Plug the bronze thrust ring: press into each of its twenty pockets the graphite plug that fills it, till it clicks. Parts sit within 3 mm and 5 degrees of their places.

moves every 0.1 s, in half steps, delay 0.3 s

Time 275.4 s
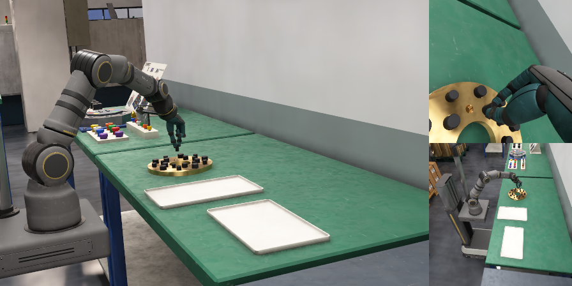C511 R460586701502600497553501585002t513529605i513549606m506537556e418516609

R502510498
hold
R502502500
hold
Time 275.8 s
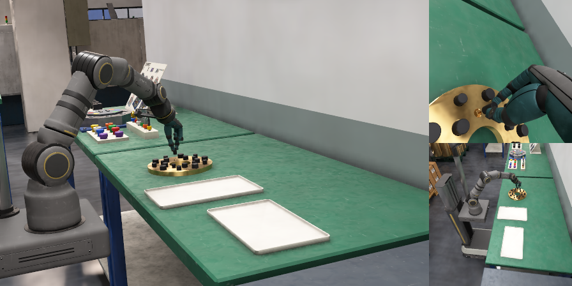C511 R459589702502600497552501585002t513529605i513549606m506537556e419517611

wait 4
R502498496
hold
hold
R502500498
hold
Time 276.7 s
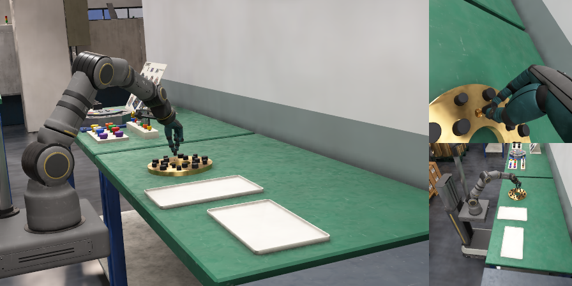C511 R459590702502600497552501585002t513529605i513549606m506537556e419517611

Rt500507498
R500504498
R498514500504500502500
R498520500506500502500e510504497
R500518498
R502514498
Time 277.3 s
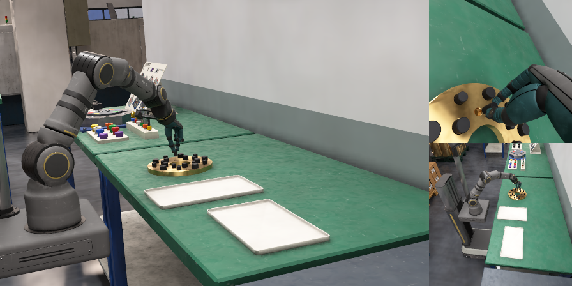C511 R459590702502600497552501585002t513529605i513549606m506537556e419517611

R502512498
R502512498
R500510498
R500508498
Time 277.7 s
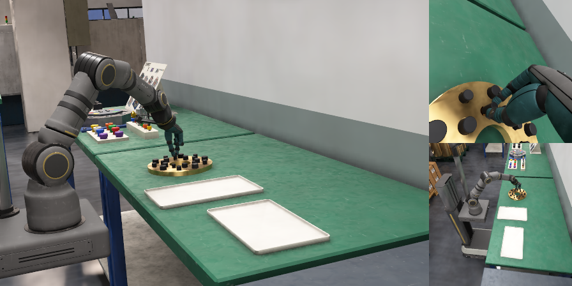C511 R459594702501600500552500585002t512529605i513549606m506537556e420518611

hold
hold
hold
R502504498t501509497i502490496
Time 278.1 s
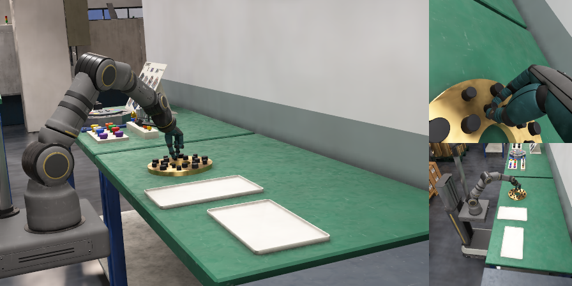C511 R459596702501600500552500585002t512529605i513549606m506537556e420518612

R502508498t501510497m500500499
R502508498m500500498
R502508498
R502508500
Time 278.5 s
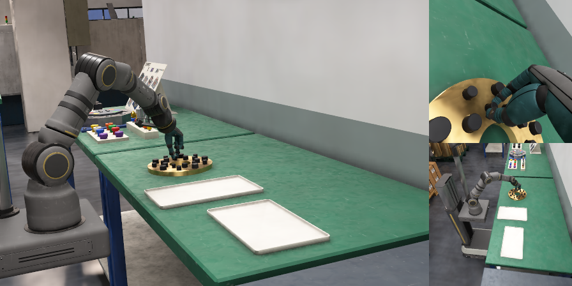C511 R459596702501600500552500585001t512529605i513548606m506537556e420518612

hold
R500498498
R500494500
R500494500
hold
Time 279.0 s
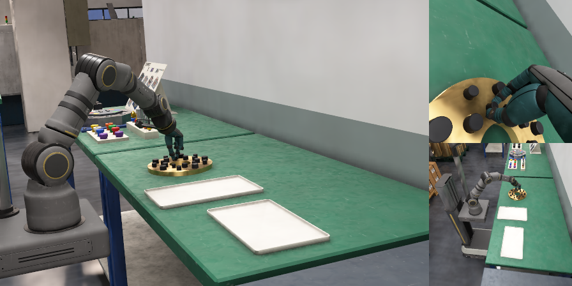C511 R459597702502600500552499585001t512529605i514548605m506537554e421518612

hold
R502492500t501505499i501495499
R502486500t501500500i500499500
R500474500t500499500i500501500
R500462496t500499500i500502500
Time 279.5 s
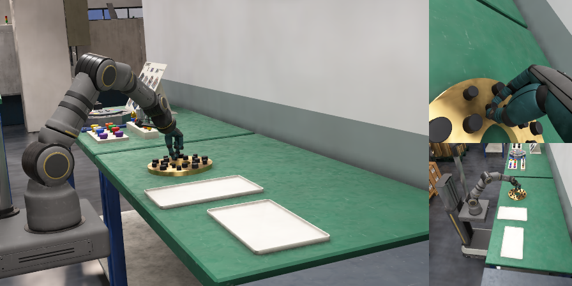C511 R459597702501600499552500585002t512529605i514548606m506537554e420518612

R501452486t500498500i500504500m500500501
R502444472498500500500t500493500i499509500m500500502
R503440452t500488499i499513499m500499506
R506442434t500486499i499515500
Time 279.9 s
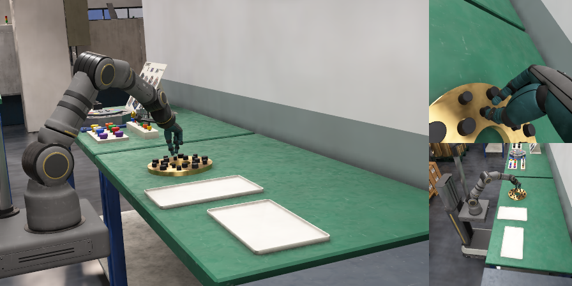C511 R459591702502600500552499585003t513527605i514549606m506537554e420517611

R507442419498500500500m500500505
R507444413m500500504
R505450412496500500500
R503458412
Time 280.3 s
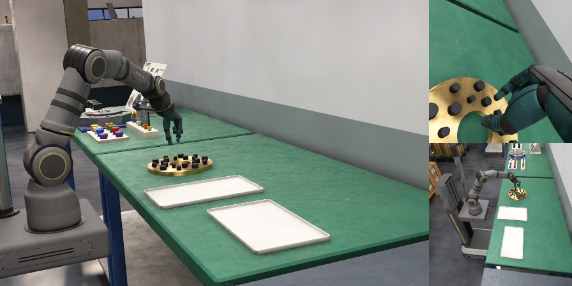C511 R459580693502600499552500585021t513516605i513563605m506536559e416512603

R504466422
R506472434
R507478448
R508484459
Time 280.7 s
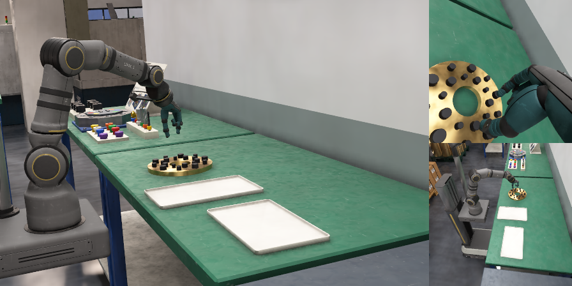C511 R460571676502600498552501585027t513512604i513567606m506536562e405506593

R505492476498500500500
hold
hold
hold
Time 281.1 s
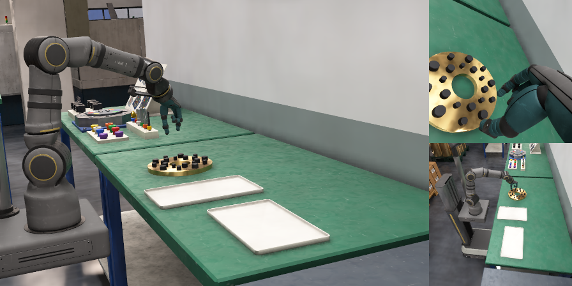C511 R461567667502600498552501585027t513512604i513567606m506536562e396505590

hold
hold
hold
hold
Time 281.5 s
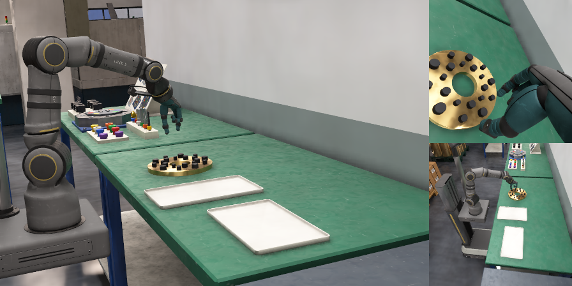C511 R461567666502600497552502585027t513512604i513567606m506536562e396505590

hold
hold
hold
hold
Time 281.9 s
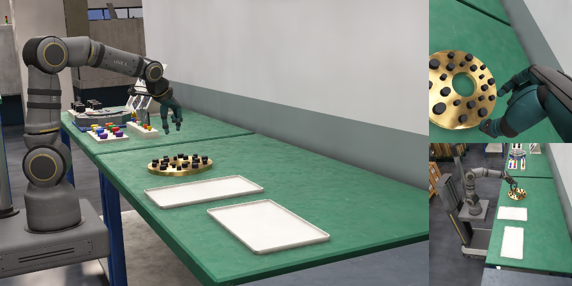C511 R461567666502600497552502585027t513512604i513567606m506536562e396505590

done
